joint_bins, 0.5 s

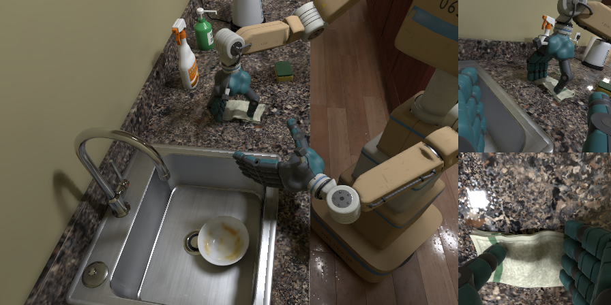R joints 24 33 78 -148 103 -132, 529 -436 901, 0 0 -100, 67 -74 0, 85, tips 0 -58 180, 43 54 183, 14 54 183, -14 54 183, -43 54 183. L joints 48 -4 26 91 -74 -5, 595 -168 989, 0 -99 -11, -97 -2 23, 156, tips 0 97 180, 43 -93 183, 14 -93 183, -14 -93 183, -43 -93 183. Torso joints 636. Camera 974 258 1650, -32 -56 -77, -81 58 -8

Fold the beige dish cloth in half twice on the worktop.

126 127 132 127 129 130 168 128 121 128 128 134 128 128 135 128 128 135 128 128 135 128 128 128 128 128 128 128 255 128 128 128 128 128 128 128 128 128 128 128 128 128 128 128 128
